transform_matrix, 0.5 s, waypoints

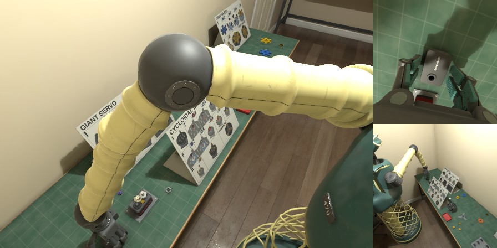R 769 54 45, 0 0 -100, 92 -39 0, 69. Base. Camera 468 231 880, 12 -66 -74, -98 -17 -1
matrix: 0.393 0.920 0.003 0.769 0.920 -0.393 0.000 0.054 0.002 0.003 -1.000 0.045; gripper: 0.069
base: 0.000 0.000 0.000

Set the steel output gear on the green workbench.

matrix: 0.392 0.920 0.001 0.767 0.920 -0.392 0.000 0.047 0.000 0.001 -1.000 0.091
